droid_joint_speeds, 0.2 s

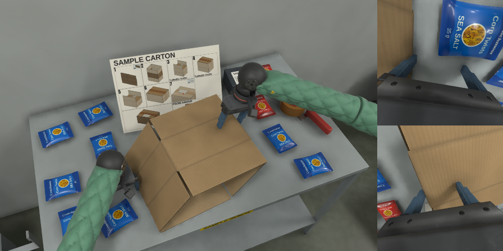R joints 71 30 -66 91 -98 92 -127, 846 -42 178, -2 25 -97, -7 96 26, 76. L joints 55 51 -61 93 69 -91 40, 814 386 12, 0 0 -100, -8 100 0, 109. Torso joints 634. Base. Camera 244 385 1110, 55 -25 -80, -39 -92 2

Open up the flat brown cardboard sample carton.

[0.04, -0.06, 0.00, -0.01, 0.01, 0.02, 0.05, 0.32, 0.00, 0.00, 0.00, 0.00, 0.00, 0.00, 0.00, 0.00, 0.000, 0.000, 0.000, 0.00]
